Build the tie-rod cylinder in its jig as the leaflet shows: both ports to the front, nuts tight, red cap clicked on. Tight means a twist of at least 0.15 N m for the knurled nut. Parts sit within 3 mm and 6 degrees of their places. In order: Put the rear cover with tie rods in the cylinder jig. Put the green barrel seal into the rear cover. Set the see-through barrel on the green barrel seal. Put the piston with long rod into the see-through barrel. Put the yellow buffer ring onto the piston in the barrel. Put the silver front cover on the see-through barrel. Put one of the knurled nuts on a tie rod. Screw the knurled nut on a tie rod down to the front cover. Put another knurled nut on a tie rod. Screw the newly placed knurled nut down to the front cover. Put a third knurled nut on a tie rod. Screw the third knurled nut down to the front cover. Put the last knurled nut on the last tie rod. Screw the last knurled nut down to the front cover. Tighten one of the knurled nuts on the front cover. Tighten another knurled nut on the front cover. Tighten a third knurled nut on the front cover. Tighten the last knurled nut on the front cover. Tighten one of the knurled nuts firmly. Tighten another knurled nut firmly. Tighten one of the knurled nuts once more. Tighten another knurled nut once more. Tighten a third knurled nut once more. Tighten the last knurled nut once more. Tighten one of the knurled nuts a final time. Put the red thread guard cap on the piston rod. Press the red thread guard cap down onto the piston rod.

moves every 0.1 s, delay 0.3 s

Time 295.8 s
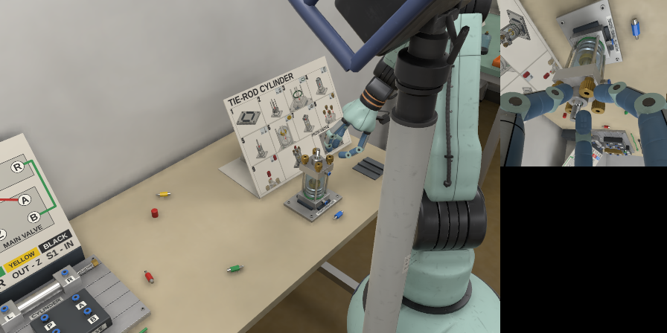C537 R553687507456590500498500400025t500479647i518510646m482510646e578569445

R501499508515466496500m499500500
R501499508515465496500
R501498508515464496500
R501499508514464496500
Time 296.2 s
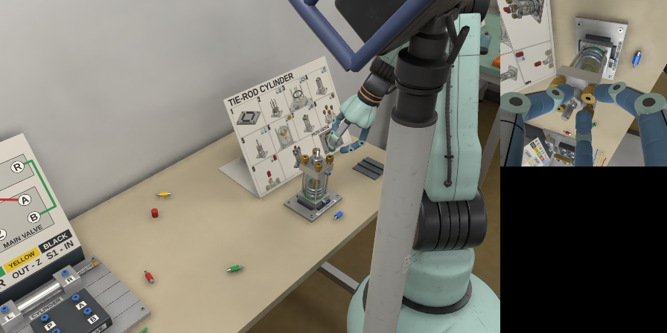C537 R554686510461592500542518411025t500479647i518510646m482510646e578569446

R501499508513464496500
R501499508511466496500
R500500507510469497500
R500500506509473497500
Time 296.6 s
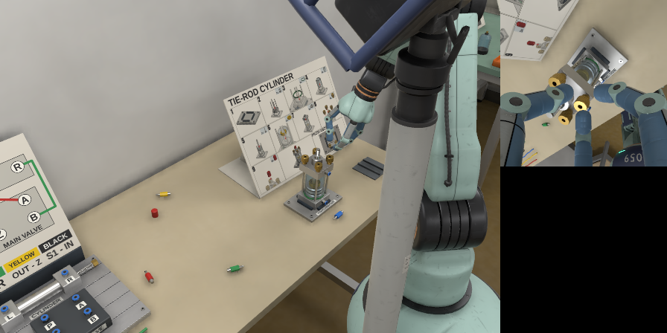C537 R555686513466594501582530451025t500479647i518510646m481510646e577570447

R499500505508476497500
R499499504506479498500
R499500504505481498500
R499500504505484498500
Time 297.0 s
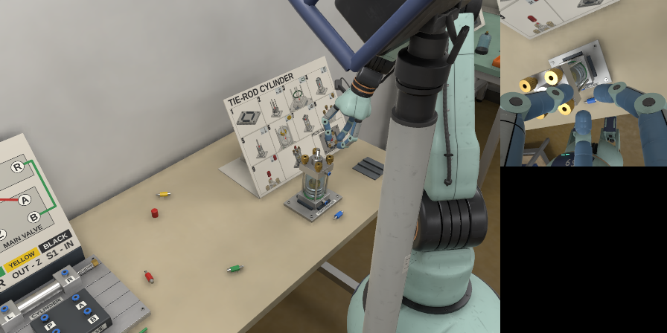C537 R555686516471596500596529496025t500479647i518510646m481510646e576571449

R498500503504486499500
R498499502504487499500
R498500502503488498500
R498500501503488498500
